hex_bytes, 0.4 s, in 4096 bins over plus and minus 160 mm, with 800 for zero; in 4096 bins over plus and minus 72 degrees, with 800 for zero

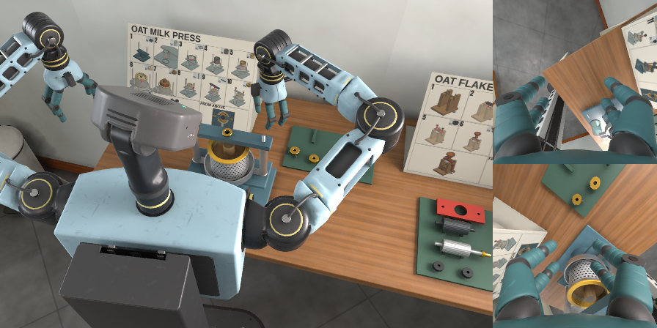R 47 874 823, -1 100 -1, 39 0 -92, 50, tips 19 -33 131, 19 33 131, -19 33 131, -19 -33 131. L -456 813 815, 0 100 0, 71 0 70, 84, tips 18 50 131, 19 -50 131, -19 -50 131, -19 50 131. Base. Camera 1083, -1 80 60, 100 2 0

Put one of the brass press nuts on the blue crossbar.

A258C8C507FA8005E38DC8008008008008008008008008008008008007FC8027FE80080080040C800800800800800800800800800800800800800800800
